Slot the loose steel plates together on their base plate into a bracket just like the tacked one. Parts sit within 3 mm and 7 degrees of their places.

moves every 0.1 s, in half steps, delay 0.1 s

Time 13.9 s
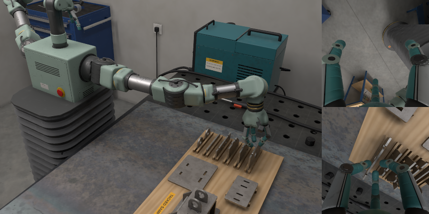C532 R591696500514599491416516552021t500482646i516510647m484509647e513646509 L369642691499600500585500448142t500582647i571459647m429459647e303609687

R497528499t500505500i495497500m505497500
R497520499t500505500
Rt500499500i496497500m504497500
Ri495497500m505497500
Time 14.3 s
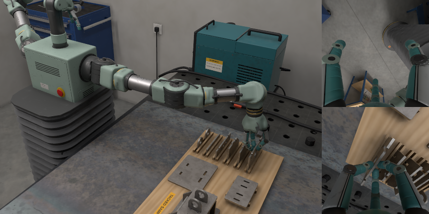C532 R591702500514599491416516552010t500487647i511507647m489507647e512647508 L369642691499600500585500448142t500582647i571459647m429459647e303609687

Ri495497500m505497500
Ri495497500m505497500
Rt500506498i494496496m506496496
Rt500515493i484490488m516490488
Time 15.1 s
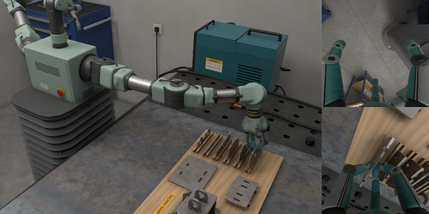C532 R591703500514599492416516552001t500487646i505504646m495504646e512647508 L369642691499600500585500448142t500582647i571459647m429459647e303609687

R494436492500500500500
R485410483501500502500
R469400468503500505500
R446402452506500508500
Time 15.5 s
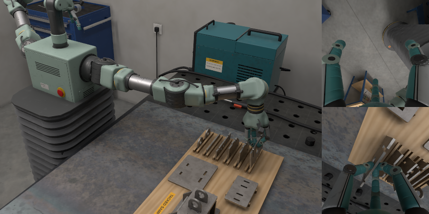C532 R591697499513599492416516552001t500488646i505504646m495504646e513645509 L369642691499600500585500448142t500582647i571459647m429459647e303609687

R425418436507500510500
R407438425507500510500e436456426
R393458424505500511500e418460411
R381480426505500511500e400472401
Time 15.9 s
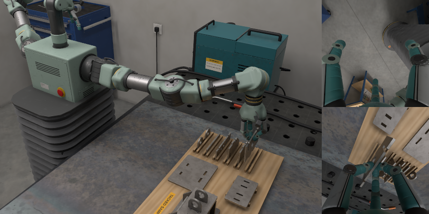C532 R581682490508600495415510552001t500488646i505504646m495504646e509640504 L369642691499600500585500448142t500582647i571459647m429459647e303609687

R374498436506500508500
R370516445
R368530459
R368544470502500504500
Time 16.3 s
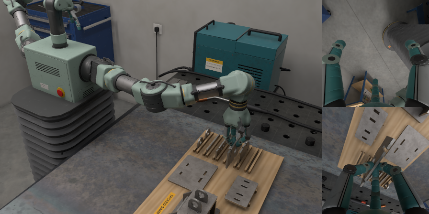C532 R562681479504600497415505553001t500488646i505504646m495504646e491638487 L369642691499600500585500448142t500582647i571459647m429459647e303609687

R380556484
R400562494e411558453
R430560502e434560469
R456554505e459552484
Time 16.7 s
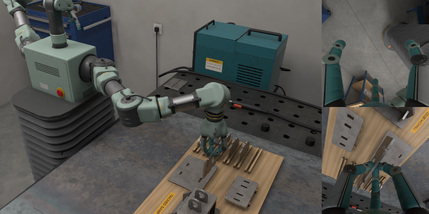C532 R543690475503600498415504553001t500488646i505504646m495504646e472644475 L369642691499600500585500448142t500582647i571459647m429459647e304609687

R478538504e479532492
R487520502e492516497
Re497506499
hold
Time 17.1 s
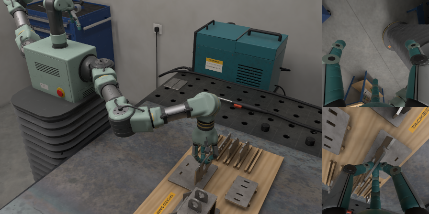C532 R537698476503600498415503552001t500488646i505504646m495504646e467651473 L369642691499600500585500448142t500582647i571459647m429459647e304609688

hold
R497494499
hold
R498498501502502499500
R496502502
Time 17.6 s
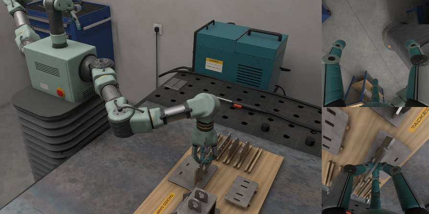C532 R537698476502600498415503553001t500488646i505504646m495504646e467652473 L369642691499600500585500448142t500582647i571459647m429459647e304609688

R496504502
R496504500502500499500
R497506499
R497510499
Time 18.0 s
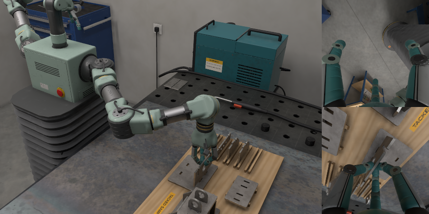C532 R537700476503600499415503553001t500488646i505504646m495504646e466653473 L369642691499600500585500448142t500582647i571459647m429459647e304609688

R497510499
R497508499
hold
hold
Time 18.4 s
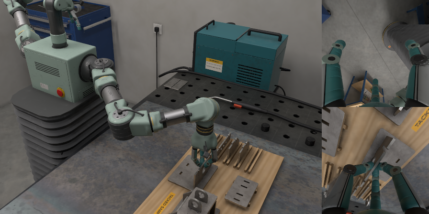C532 R537702476503600499415503553001t500488646i505504646m495504646e466654473 L369642691499600500585500448142t500582647i571459647m429459647e304609688

hold
R496498500t500517491i480488484m521488484
R496496500t500506497i493495495m508495495
Rt500499500i501500500m499500500
R496496500t500498500i502501500m498501500
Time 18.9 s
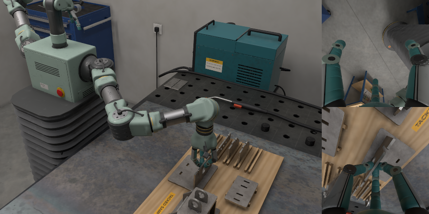C532 R537702476503600499415503553002t500487646i506504646m495504646e466655473 L369642691499600500585500448142t500582647i571459647m429459647e304609688

Rt500497500i502501500m497501500
Rt500497499i503502499m497502499
Rt500493500i508504500m492504500
Rm492504500
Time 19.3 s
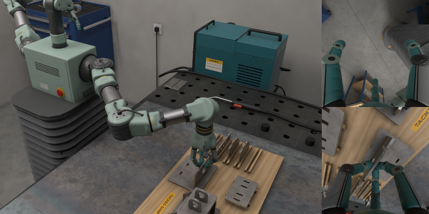C532 R537702476503600499415503553009t500483646i509506646m491506646e466655473 L369642691499600500585500448142t500582647i571459647m429459647e304609688

Rt500499501m495502501
R498484501t500500501i505502501m495503501
R498466501t500501500i504502500
R501450506
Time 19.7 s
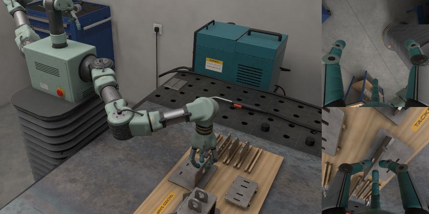C532 R537701476503600499415503553023t500479647i516509647m484510647e466654473 L369642691499600500585500448142t500582647i571459647m429459647e304609688

R506444513499500498500
R516446530
R528448551498500496500
R544458574496500495500
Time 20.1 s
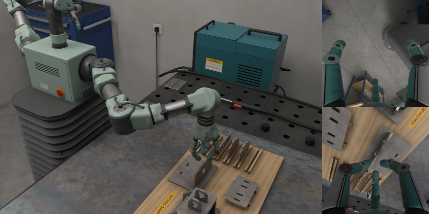C532 R539693479503600499415503553026t500479646i518511646m482511647e467649473 L369642691499600500585500448142t500582647i571459647m429459647e304609688

R556468595496500495500e570492531
R565484609496500495500e581504539
R568496616496500495500e583510545
R568512616e586516550
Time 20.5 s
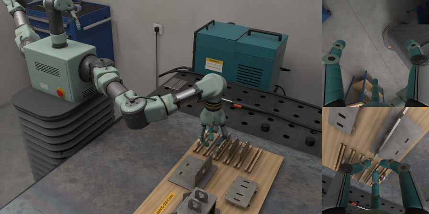C532 R548689494506600496416507553026t500479646i518511646m482511647e477647477 L369642691499600500585500448142t500582647i571459647m429459647e304609688

R567524612
R559538601
R548548581
R531552556
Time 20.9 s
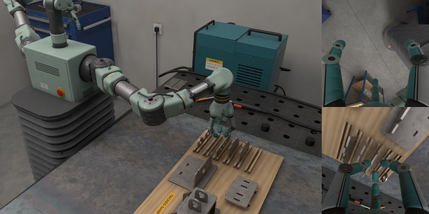C532 R559693512506600495416508553026t500479646i518511646m482511647e491649486 L369642691499600500585500448142t500582647i571459647m429459647e304609688

R518548533
R508536516
R501520506
hold
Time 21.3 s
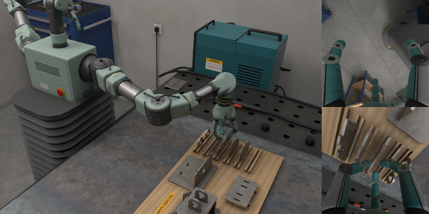C532 R563701517507600495416508553026t500479646i518511646m482511647e496652490 L369642691499600500585500448142t500582647i571459647m429459647e303609688

hold
hold
R497500499m501499499
R497510499t500505500i496498500m505497499
R497522499m505497500e495518498
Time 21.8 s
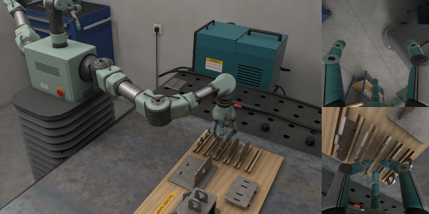C532 R563702518507600495416508553025t500479646i518511646m483510647e496653490 L369642691499600500585500448142t500582647i571459647m429459647e303609688

R497530499i496498500
R497530499t500505500i496498500m504497500
R497524499i496498500m504497500
R499518498t500504500i496497500m505497500
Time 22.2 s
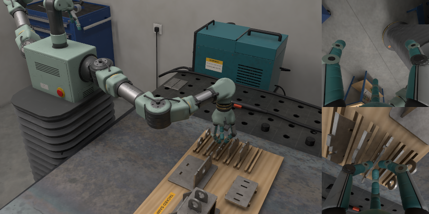C532 R563707518507600495416508553013t500486646i514508646m488507647e496655490 L369642691499600500585500448142t500582647i571459647m429459647e304609687

R499510498t500499500i496497500m500499500
Ri496497500m499500500
R497500499i496497500
Ri495497500
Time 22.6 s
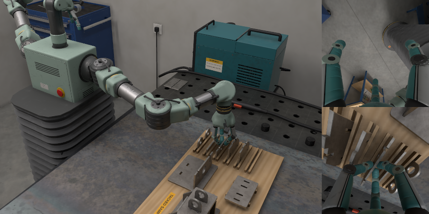C532 R563709518507600495416508553010t500485647i509506647m489506647e496656490 L369642691499600500585500448142t500582647i571459647m429459647e304609687

Ri495497500
Rt500505498i495496497m506496497
Rt500514493i485490488m517490489
Rt500521488i476485479m525485481
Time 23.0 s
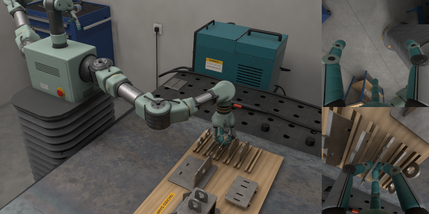C532 R563709518507600495416508553005t500486647i505504647m491505646e496656490 L369642691499600500585500448142t500582647i571459647m429459647e304609687

R497484499t500523486i475484477m525485479
R497462499m524486480
R491444495
R484438490
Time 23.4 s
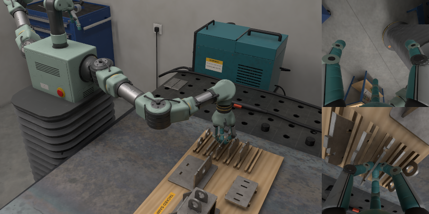C532 R563707517507600495416508553001t500488646i504504645m494504644e496656490 L369642691499600500585500448142t500582647i571459647m429459647e304609687

R465440477
R444440460e454486464
R420446443e435490451
R402456429
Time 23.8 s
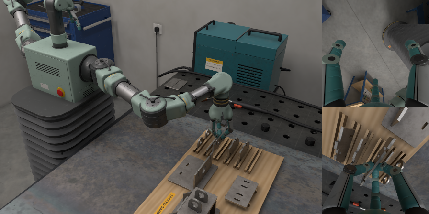C532 R559699515507600495416508553001t500488646i504504645m494504644e492652487 L369642691499600500585500448142t500582647i571459647m429459647e303609687

R389470420
R383484416501500502500
R383498416e382506447
R385512417
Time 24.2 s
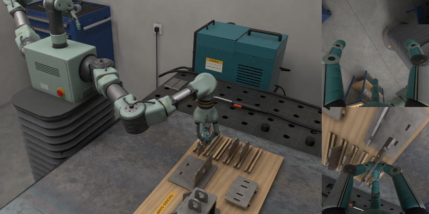C532 R542694502507600495416509553001t500488646i504504645m494504644e476651477 L369642691499600500585500448142t500582647i571459647m429459647e304609687

R396526425
R413540437
R437546455
R459548473
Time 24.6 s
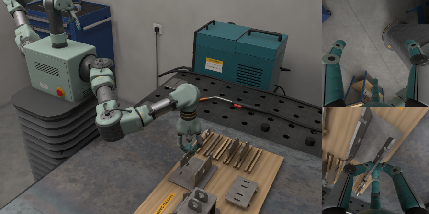C532 R524699489507600496416508553001t500488646i504504645m494504644e457654470 L369642691499600500585500448142t500582647i571459647m429459647e304609688

R478538486
hold
hold
R497500499
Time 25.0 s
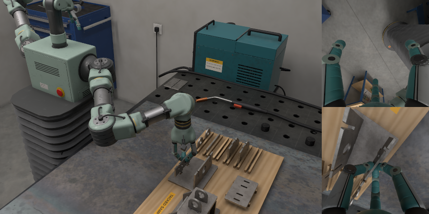C532 R521705487506600496416508553001t500488646i504504645m494504644e451658469 L369642691499600500585500448142t500582647i571459647m429459647e304609688

hold
hold
R497500499503500501500
R497502499505498502500
R497506499
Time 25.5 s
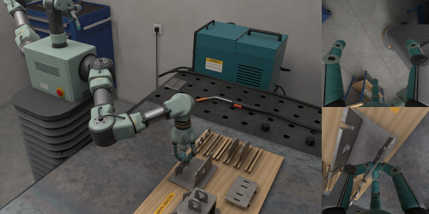C532 R520705487506600496416507553001t500488646i504504645m494504644e451659469 L369642691499600500585500448142t500582647i571459647m429459647e304609688

R497506499
R497510499e501516502
R497512499
R497512499
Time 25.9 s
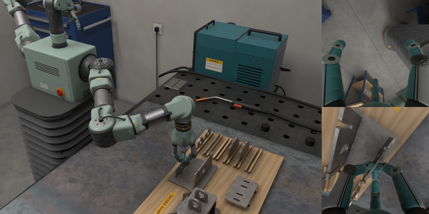C532 R520707487505600498415506552001t500488646i504504645m494504644e451660469 L369642691499600500585500448142t500582647i571459647m429459647e304609688

R497510499
hold
hold
hold
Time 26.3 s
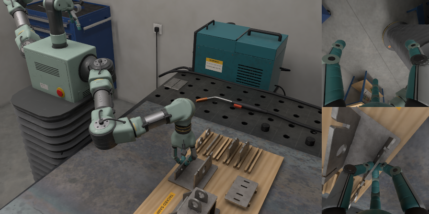C532 R520710487505600498415506552001t500488646i504504645m494504644e450662470 L369642691499600500585500448142t500582647i571459647m429459647e304609688

hold
hold
R497498499
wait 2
R497500499t500511495i487492491m513492492
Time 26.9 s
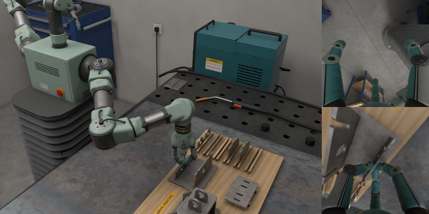C532 R520710487505600498415506552001t500488646i504504645m494504644e450662470 L369642691499600500585500448142t500582647i571459647m429459647e304609688

R497498499t500500501i499500500m501500500
Rt500499500i501501500m499501500
Rt500498500i502501500m498501500
Rt500497499i503501499m497501499
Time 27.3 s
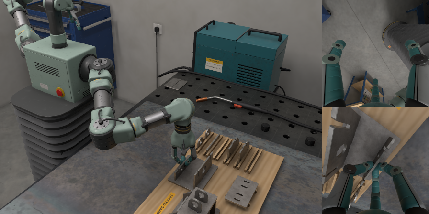C532 R520709487506600498415506552004t500486647i505505646m492505645e450662470 L369642691499600500585500448142t500582647i571459647m429459647e304609688

Rt500495499i508504500m495503500
Rt500494500i509504501m494503501
R497498499t500498501m494503502
R497486499t500498501i507503501m494503502
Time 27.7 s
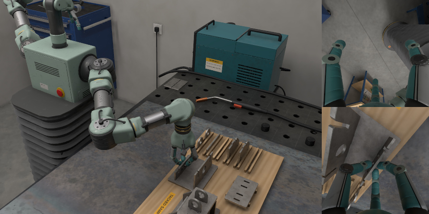C532 R520710487505600498415506552016t500481646i512508646m488507645e450662470 L369642691499600500585500448142t500582647i571459647m429459647e304609688

R497464499501500502500
R508438503
R522416509
R545408521502500504500e564436509
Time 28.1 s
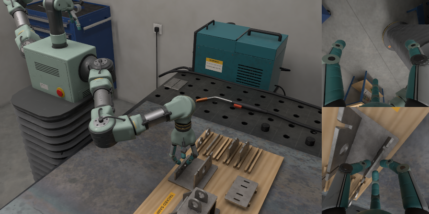C532 R520707487505600498415505552025t500479647i518511647m483510647e451659469 L369642691499600500585500448142t500582647i571459647m429459647e304609688

R574412534e593436522
R598426544503500505500e614442535
R616442553503500505500e629452547
R624460556e634466558
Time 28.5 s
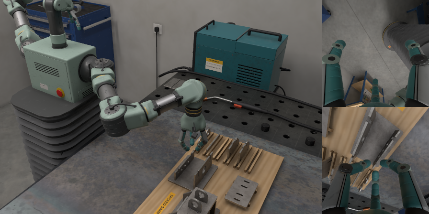C532 R531691491503600499415503553026t500479647i518511647m482510647e464648472 L369642691499600500585500448142t500582647i571459647m429459647e304609687

R628474559502502504500
R628490559
R628506559
R617520555
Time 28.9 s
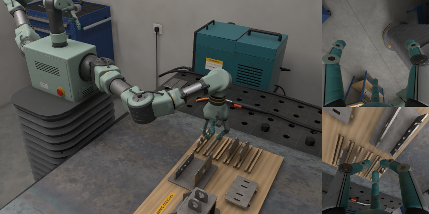C532 R551687500500600500415500553026t500479647i518511647m482510647e485643482 L369642691499600500585500448142t500582647i571459647m429459647e304609688

R597534545
R568542532
R542544518e537526536
R520534508
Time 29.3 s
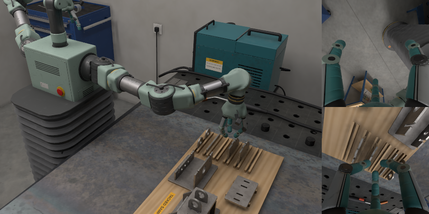C532 R569692508499600500415499553026t500479647i518511647m482510647e501644494 L369642691499600500585500448142t500582647i571459647m429459647e303609688

R505520502
R500506500
hold
hold
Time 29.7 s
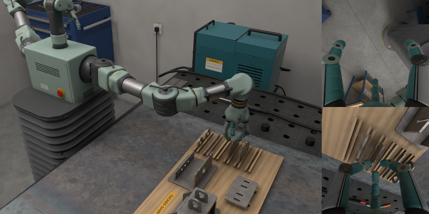C532 R572696510500600500415500553026t500479647i518511647m482510647e503647496 L369642691499600500586500448142t500582647i571459647m429459647e304609687

hold
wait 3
R497494499
hold
hold
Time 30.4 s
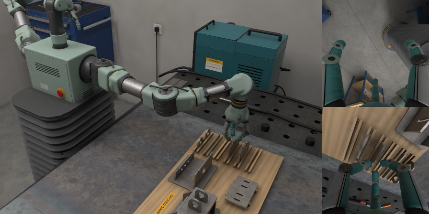C532 R572696510500600500415500553026t500479647i518511647m482510647e503647496 L369642691499600500585500448142t500582647i571459647m429459647e304609687

hold
R496510500t500505500i496497500m504498500
R494522501i495497500m505497500
R496532500t500506500
R496532500t500506500i495497500m505497500
